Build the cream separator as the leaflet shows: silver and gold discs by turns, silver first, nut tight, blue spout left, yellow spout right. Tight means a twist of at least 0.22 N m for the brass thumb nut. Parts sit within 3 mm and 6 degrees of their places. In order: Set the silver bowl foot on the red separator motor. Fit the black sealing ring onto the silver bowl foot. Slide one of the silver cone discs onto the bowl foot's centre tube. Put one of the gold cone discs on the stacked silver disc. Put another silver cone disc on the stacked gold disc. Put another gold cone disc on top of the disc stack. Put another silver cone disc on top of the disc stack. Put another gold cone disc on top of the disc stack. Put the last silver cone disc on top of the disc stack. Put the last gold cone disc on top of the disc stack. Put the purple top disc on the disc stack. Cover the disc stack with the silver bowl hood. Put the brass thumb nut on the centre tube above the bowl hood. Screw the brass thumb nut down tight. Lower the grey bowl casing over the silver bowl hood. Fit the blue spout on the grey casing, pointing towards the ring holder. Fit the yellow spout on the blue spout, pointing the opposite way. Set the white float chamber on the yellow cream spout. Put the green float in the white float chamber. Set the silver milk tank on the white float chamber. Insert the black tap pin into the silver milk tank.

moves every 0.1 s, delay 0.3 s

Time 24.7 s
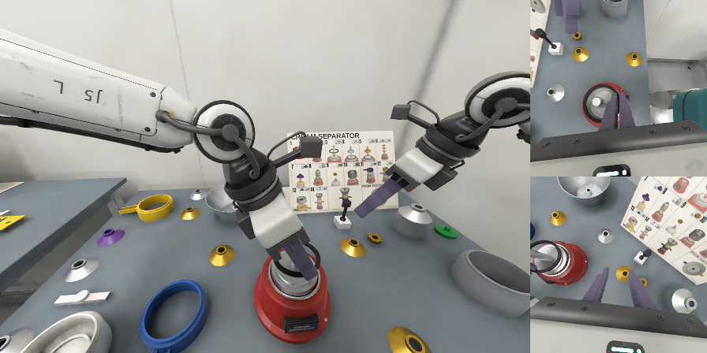C527 R556568339475591533579500561046e624525267 L519574300547588498522487403005e422490274

R461524524502492502500 L500502498
R461524524502492502500 L501501498501500500500
R463524523502492501500 L501501498503500501500
R468523520501493501500 L501504498505500501500
R475520516501495501500 L501505498506500501513
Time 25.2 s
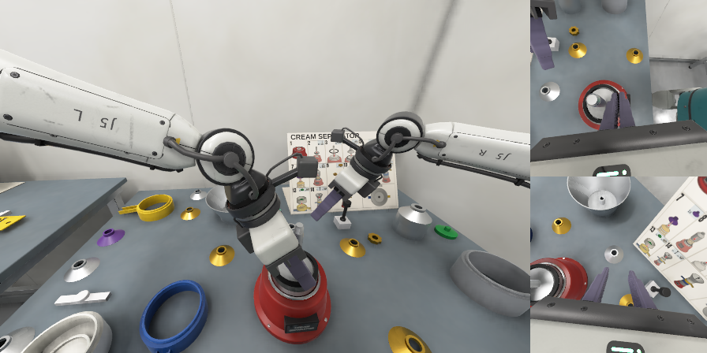C527 R534582352468590530569500573046e611526284 L519578300547588499522487403005e423490275

R483516511501497501500 L500503499504500501500
R491513507501498501500 L500501499
R496507503
hold
R500500500
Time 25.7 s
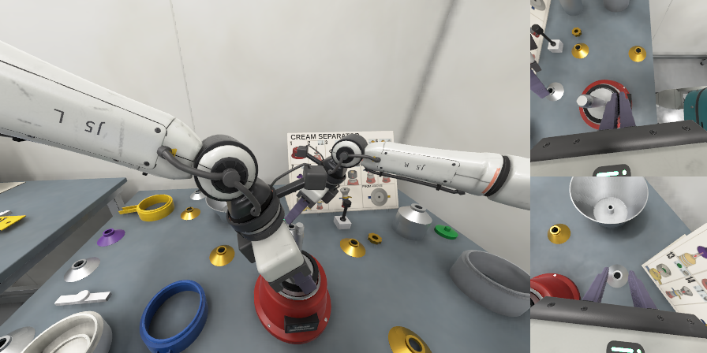C527 R521593360464589527561500579046e601531292 L520579299545589506522496403018e426486272

L499500500
L492493499
L483485498
L472480500500498500500e471495483
L464480506500495499500e466496479
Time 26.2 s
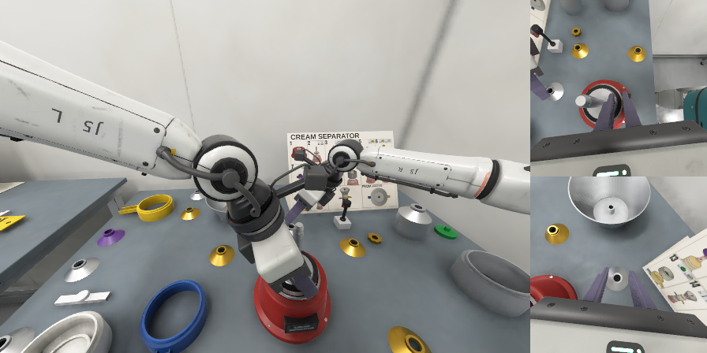C527 R520594361464589527561500579046e600532292 L519579299545589506522495403018e426486272

L460485520500490499500e467500481
L460492533501486499528
L462497540501484499500e478508492
L463499543501483499500e477515499
L463500544502482499500e478517503
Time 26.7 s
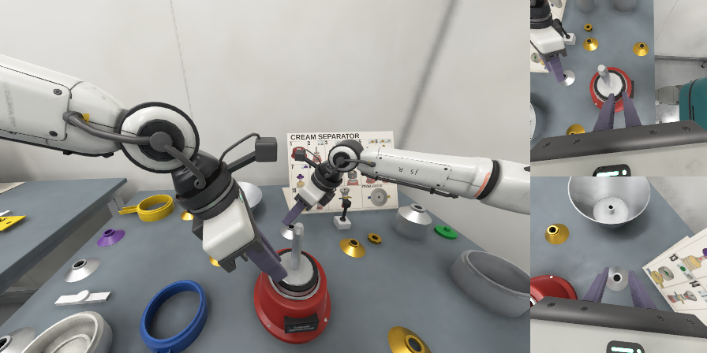C527 R520594361464589527561500579046e601532292 L501570305546588511533495406018e407485262

L464499544502482499500e480517503
L464499543502483500500e483518504
L463500543502483500500e485518505
L463500543503482500500e489514504
L463499543503482500500e492513505
